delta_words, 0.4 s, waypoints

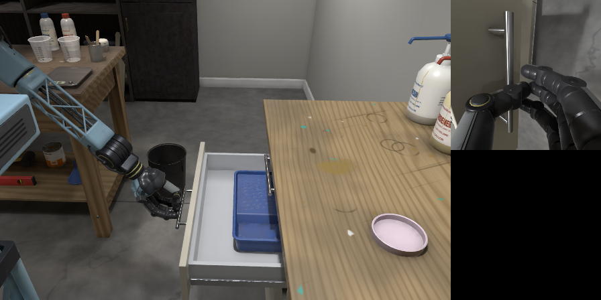R -164 801 883, 60 80 -2, -80 60 2, 0, tips 0 -3 170, 30 1 174, 0 13 179, -30 -3 174. Camera 1443, 0 54 84, 100 -1 0

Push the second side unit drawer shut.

R right 53 down 1 near 3 tipaway 0t500504496i500500500m500490496r500500500
